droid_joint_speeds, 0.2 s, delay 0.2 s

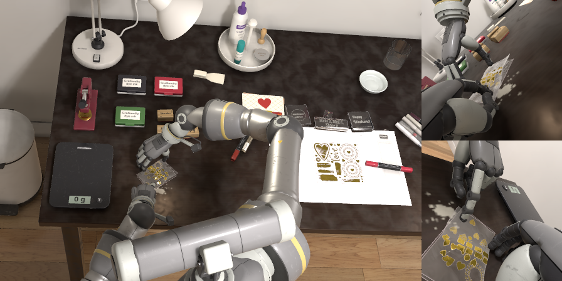R joints 100 62 -104 81 128 -43 -81, 638 -310 772, 8 -1 -100, 27 96 1, 56, tips 13 5 105, 18 74 106, 3 73 105, -11 69 102, -23 70 92. L joints 63 3 -73 91 15 -57 33, 560 -211 757, 12 -14 -98, -66 73 -18, 0, tips 27 -66 79, 24 -92 102, 4 -34 54, -8 -32 50, -18 -32 46. Torso joints 168. Camera -20 426 2360, 31 -48 -82, -72 -68 12

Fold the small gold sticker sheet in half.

[0.06, -0.03, 0.05, -0.03, 0.03, -0.33, -0.08, 0.23, 0.000, 0.000, 0.000, 0.000, 0.005, 0.000, 0.000, 0.006, 0.000, 0.000, 0.011, 0.000, 0.000, 0.000, 0.000, 0.00, 0.00, 0.00, -0.02, 0.01, 0.01, 0.00, 1.00, 0.000, 0.000, 0.000, 0.000, 0.000, 0.000, 0.000, 0.000, 0.000, 0.000, 0.000, 0.000, 0.000, 0.000, 0.000, 0.001]
